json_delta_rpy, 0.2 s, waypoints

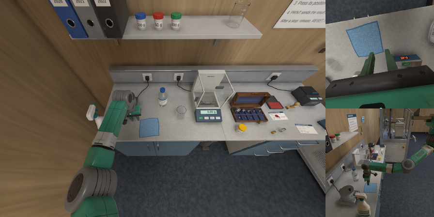R 595 176 154, 0 -5 -100, -9 100 -5, 28. Base. Camera 270 -1 785, 54 0 -84, -1 -100 0

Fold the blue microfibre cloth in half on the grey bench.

{"arm": {"position": {"x": 0.0, "y": 0.0, "z": -23.0}}}
